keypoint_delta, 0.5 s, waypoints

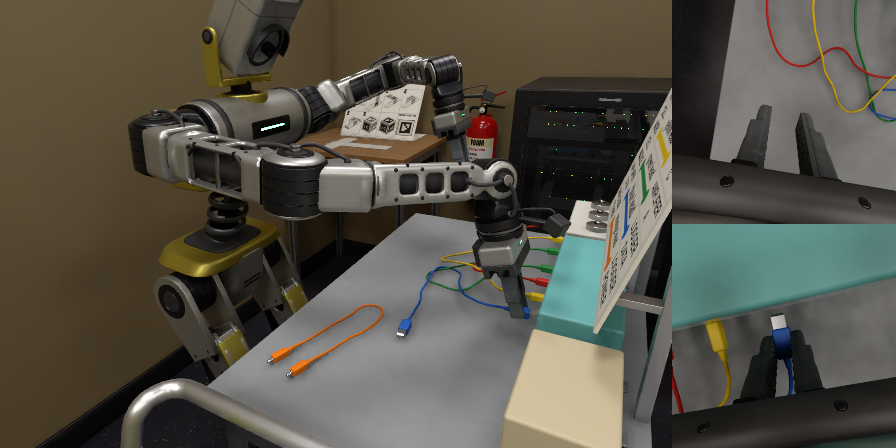R 275 393 626, 26 95 -15, -51 0 -86, 15. L 280 264 1023, 25 96 -14, -51 1 -86, 25. Base. Camera 1292, -1 37 93, 100 3 0

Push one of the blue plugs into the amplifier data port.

R502500499494499487508499512 L500500499 B500500500
